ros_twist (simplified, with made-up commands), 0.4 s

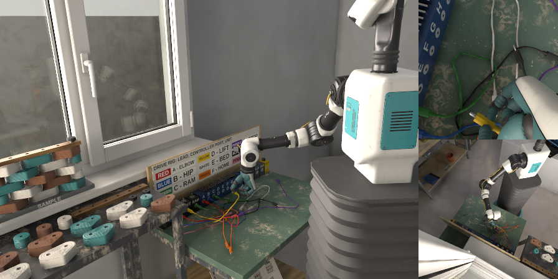R 383 -441 76, 64 13 -76, -64 -45 -62, 1, tips 20 34 106, 19 55 108, 7 45 62, -10 43 56, -22 42 51. Base. Camera 469 944 783, 1 -95 -30, -100 0 -4

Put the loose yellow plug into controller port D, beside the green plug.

twist: {linear: {x: 0.004, y: -0.051, z: -0.043}, angular: {x: -0.15, y: 0.14, z: 0.38}}
gripper: {position: 0.000}
thumb: {thumb_x: -0.001, thumb_y: -0.012, thumb_z: 0.007}
index: {index_x: -0.003, index_y: 0.008, index_z: 0.006}
middle: {middle_x: 0.000, middle_y: 0.000, middle_z: 0.000}
ring: {ring_x: 0.001, ring_y: 0.004, ring_z: -0.004}
little: {little_x: 0.000, little_y: 0.000, little_z: 0.000}
cmd_vel: {linear: {x: 0.000, y: 0.000}, angular: {z: 0.000}}
